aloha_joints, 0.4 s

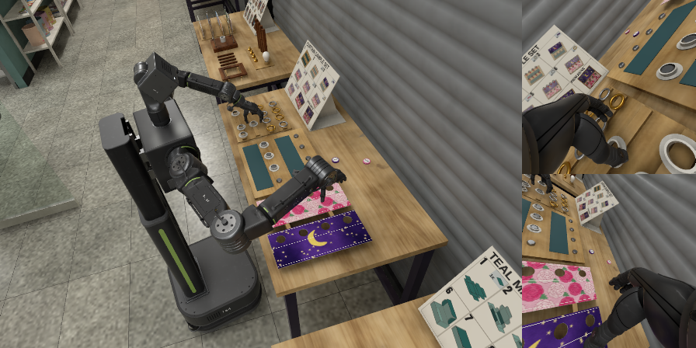R joints 114 88 -103 100 107 -66 -24, 469 -421 198, 0 0 -100, 82 57 0, 81, tips 13 -10 103, 18 89 104, 3 89 105, -11 90 102, -24 88 86. L joints 82 78 -100 119 61 -40 29, 475 284 39, 2 -1 -100, -92 40 -3, 54, tips 13 -6 105, 20 -73 105, 5 -73 105, -8 -34 55, -18 -33 50. Torso joints 685. Base. Camera 46 -1091 1065, 21 69 -70, 91 -40 -13
[1.432, 1.366, -1.745, 2.082, 1.072, -0.694, 0.507, 0.68, 0.013, -0.006, 0.105, 0.020, -0.073, 0.105, 0.005, -0.073, 0.105, -0.008, -0.034, 0.055, -0.018, -0.033, 0.050, 1.992, 1.535, -1.800, 1.738, 1.875, -1.160, -0.426, 1.00, 0.013, -0.010, 0.103, 0.018, 0.089, 0.104, 0.003, 0.089, 0.105, -0.011, 0.090, 0.102, -0.024, 0.088, 0.086, 0.685, 0.000, 0.000, 0.000]

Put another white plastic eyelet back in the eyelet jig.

[1.383, 1.379, -1.763, 2.000, 1.092, -0.607, 0.431, 0.68, 0.013, -0.006, 0.105, 0.020, -0.073, 0.105, 0.005, -0.073, 0.105, -0.009, -0.033, 0.055, -0.018, -0.033, 0.051, 1.992, 1.535, -1.800, 1.738, 1.874, -1.160, -0.426, 1.00, 0.013, -0.010, 0.103, 0.018, 0.089, 0.104, 0.003, 0.089, 0.105, -0.011, 0.090, 0.102, -0.024, 0.088, 0.086, 0.685, 0.000, 0.000, 0.000]
